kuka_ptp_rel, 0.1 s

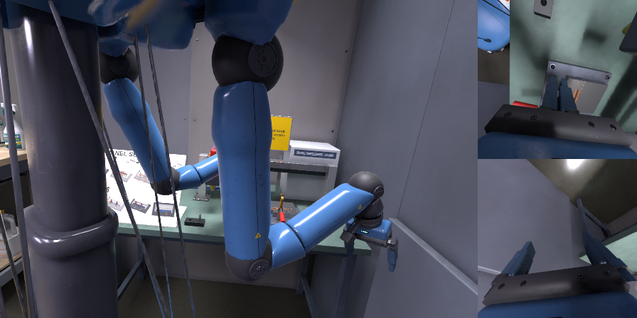R joints 29 0 119 0 -99 -23, 442 -413 134, 31 -17 -94, 12 98 -14, 94. L joints -17 16 96 -8 -111 -38, 513 117 103, 4 13 -99, 78 62 11, 8. Torso joints 698. Base. Camera -254 -469 528, 77 59 -25, 62 -78 8

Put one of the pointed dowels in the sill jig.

L: PTP_REL {A1 1.70, A2 4.00, A3 -6.35, A4 3.06, A5 0.42, A6 -1.30}
L: GRIP(0.0)
